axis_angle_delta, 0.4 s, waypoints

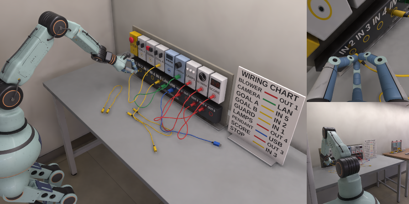R 687 88 86, 78 -21 -59, -62 -38 -68, 4, tips 0 -8 143, 11 3 145, -11 3 145. Base. Camera -138 -1333 1044, 45 67 -59, 83 -56 -1

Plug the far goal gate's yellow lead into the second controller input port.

position: 0.3 -0.1 -0.5; gripper: 0.0; thumb: 0.0 0.0 0.0; index: -0.9 -0.2 -0.3; middle: 0.9 -0.1 -0.4
base: 0.0 0.0 0.0
